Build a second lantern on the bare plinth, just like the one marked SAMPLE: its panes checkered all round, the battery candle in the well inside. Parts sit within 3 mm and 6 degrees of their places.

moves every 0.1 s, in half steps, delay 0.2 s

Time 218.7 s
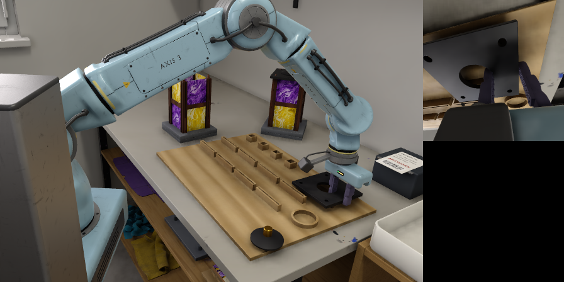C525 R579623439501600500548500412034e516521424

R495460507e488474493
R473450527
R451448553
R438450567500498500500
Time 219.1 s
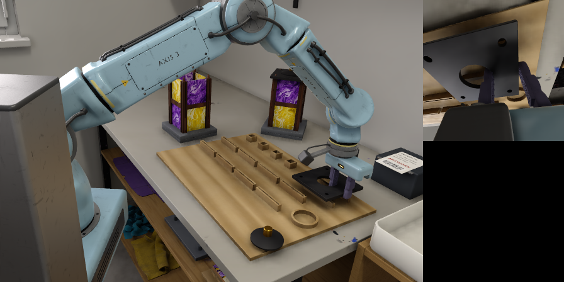C525 R576616442501600500548500412034e513516424

R435450570
R433452569
R433452569499498502500
R435452570
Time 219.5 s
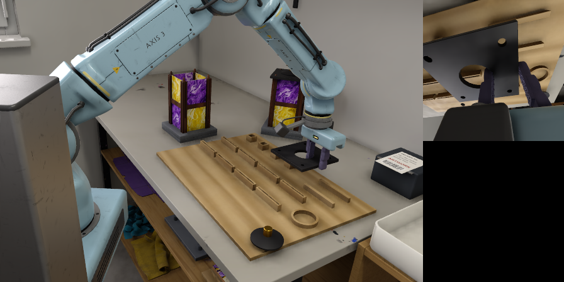C525 R562605457501600500549499413034e501505432

R435452570
R434452572502498501500
R432452571
R433454569
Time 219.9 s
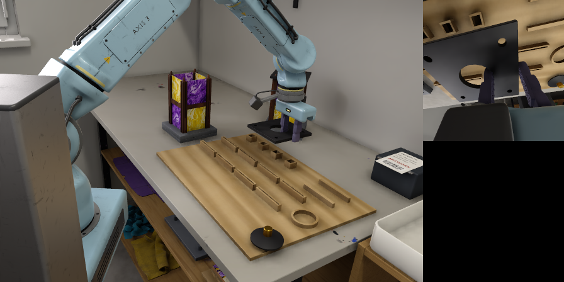C525 R547594473501600500550500413034e489497438

R434452572
R434452572500498500500
R435452570
R432452571
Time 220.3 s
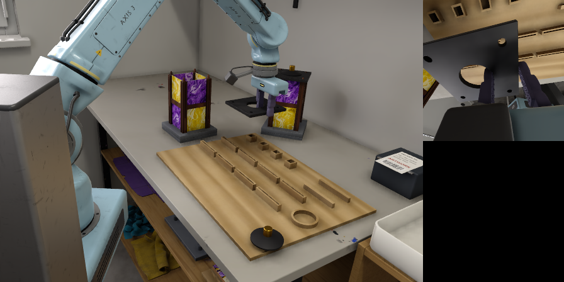C525 R531582490501600500551500414034e478492442

R435452570500498500500
R431456573
R430464574
R428474575
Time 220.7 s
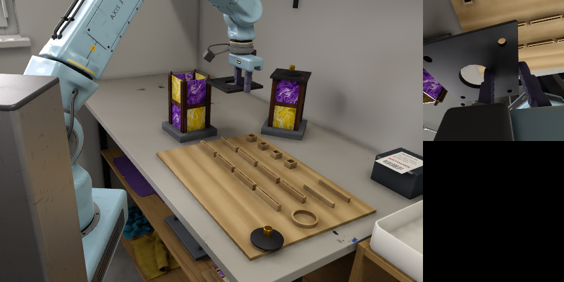C525 R518573504501600500552499414034e468490447

R428486575502498501500
R426496579
R427504577500498500500
R431510573
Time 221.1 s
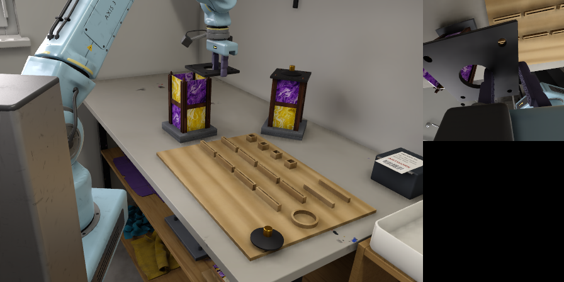C525 R501570521501600500552500415034e460493455

R438512567
R459518543
R480522522
R495516507
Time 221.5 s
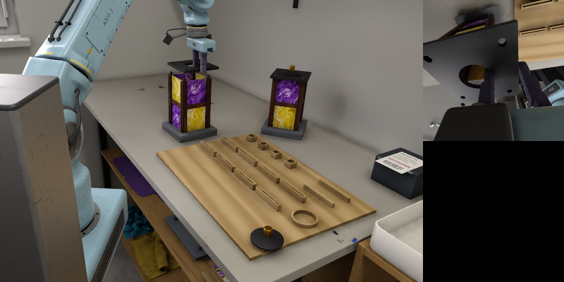C525 R488573534501600500553499415034e455499463

R499510502
R500506500
hold
hold
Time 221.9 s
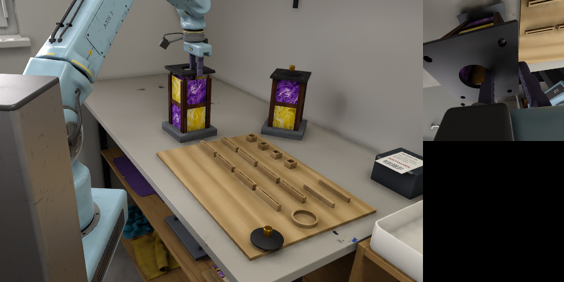C525 R488575535501600500553500415034e455500464

hold
R501502498
R501506498
R500508500
R500510500
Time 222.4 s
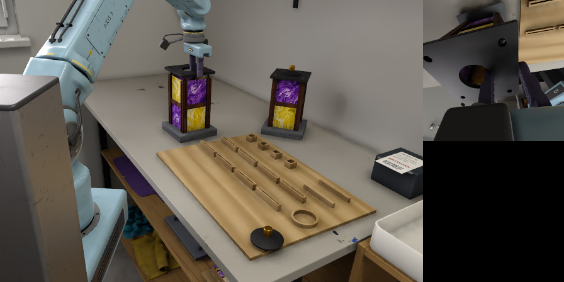C525 R488576535501600500553500415034e455500464

R500510500
R500510500
R500510500
R500510500498498499500
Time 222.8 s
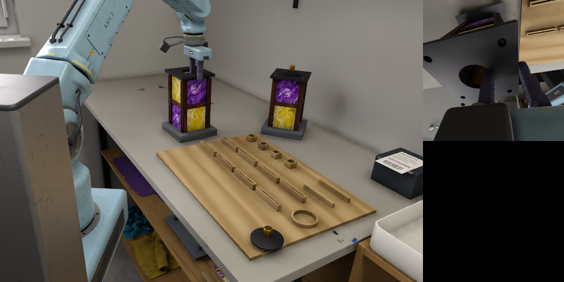C525 R488578535501600500553500415034e455501465

hold
R500502500500500500500
hold
hold
hold
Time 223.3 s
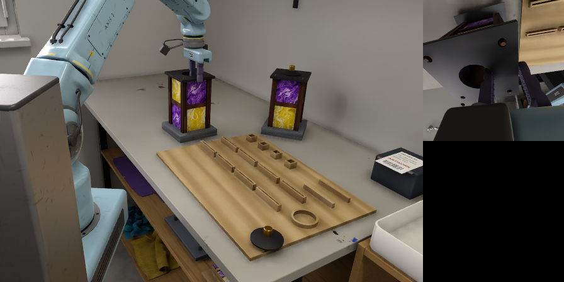C525 R488580535501600499553499415034e455502465

R500502500500500500517
hold
hold
hold
hold
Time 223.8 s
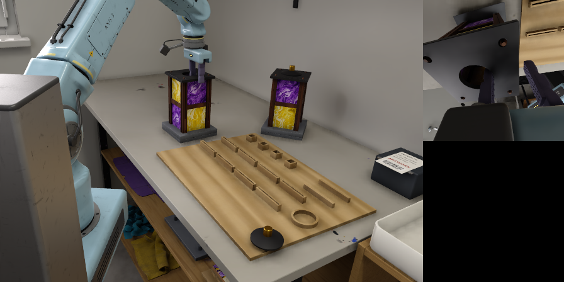C525 R488580535501600499553499415051e455502465

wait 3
R499482502500500500482
R498460499
R501440487
R508436471
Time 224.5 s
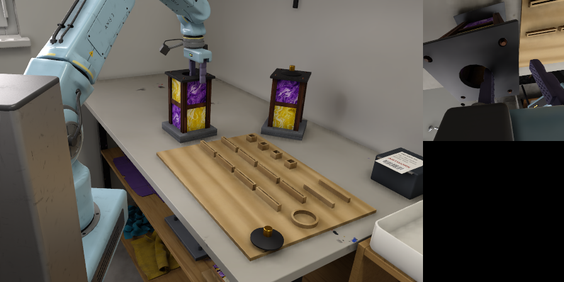C525 R488577535501600499553499416044e455500464

R521470442
R529510414499502502500
R532530401
R532532401
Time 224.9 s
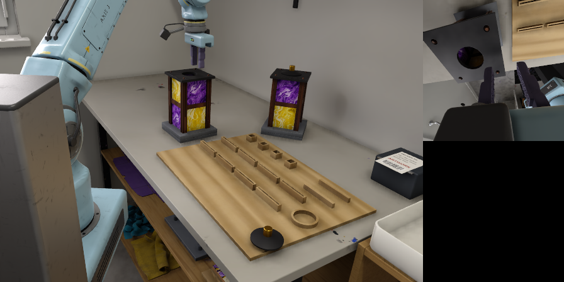C525 R491568526501600499553499415033e455491455

R532532401
R532530402500502500500
R532530401
R532530401
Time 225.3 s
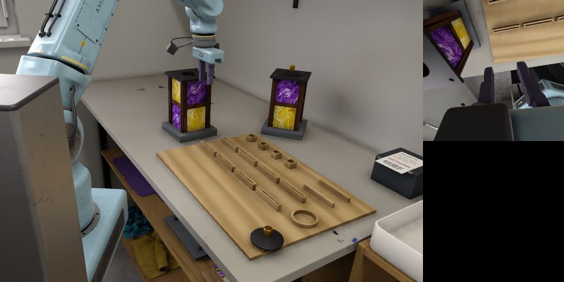C525 R498576504500600500552500415033e457484444

R532532402
R532532402
R532530402500502500500
R534530401
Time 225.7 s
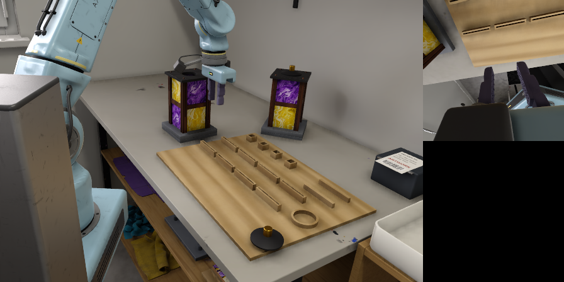C525 R505582482500600500552500415033e461480435

R532530402
R532532402
R532532401500502500500
R532530401
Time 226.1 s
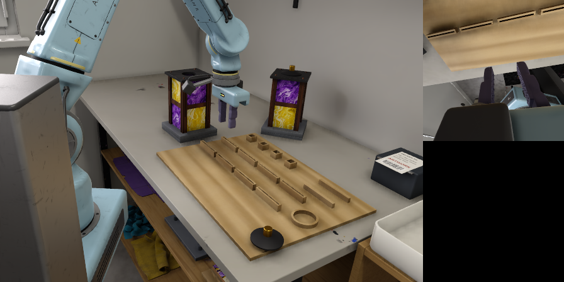C525 R512589460500600500551500414033e467478427

R532530402
R532532402
R532532401e546510455
R532530401498502499500e548512451
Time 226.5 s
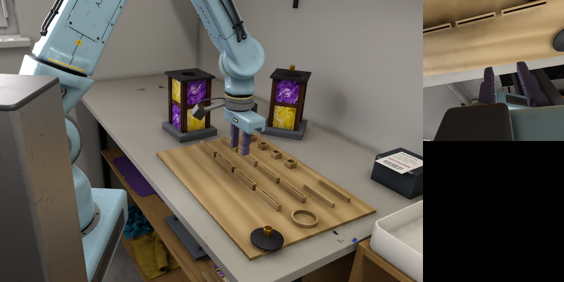C525 R519596438500600501550501414033e476479419

R532530401e548514451
R532532401500502500500e548518451
R530532406e546520450
R526530420e540522454
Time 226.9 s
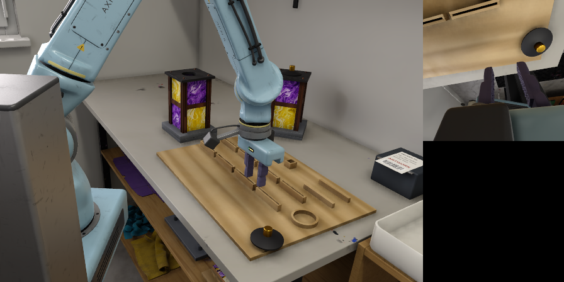C525 R526603416500600500550500413033e486483408

R515532450e535522469
R508530477
R502518494
hold
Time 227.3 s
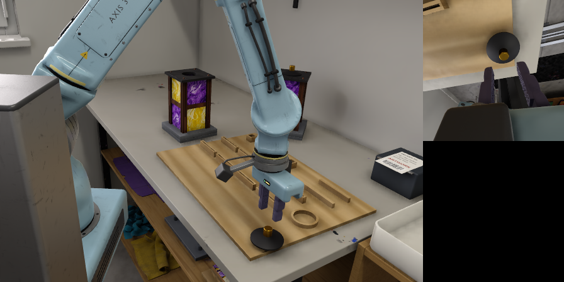C525 R531610402500600501549501413033e494487401

hold
hold
R501516498
R503534497500502500500
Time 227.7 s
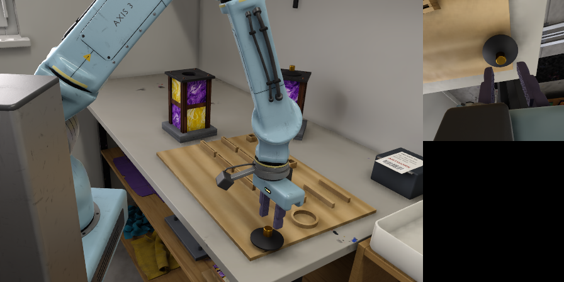C525 R531612402500600500549500413033e495488401

R503538497
R502530496
R501518498
hold
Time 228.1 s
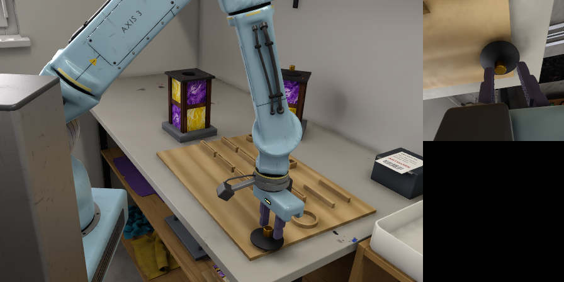C525 R532619401500600500549500413033e500492400

hold
hold
R500500500499500502476
hold
hold
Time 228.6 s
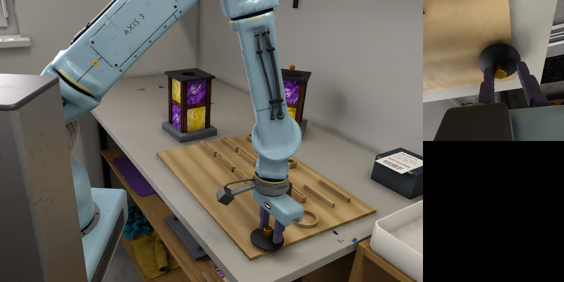C525 R532620401500600500548500413033e501493400

hold
hold
hold
R500498500
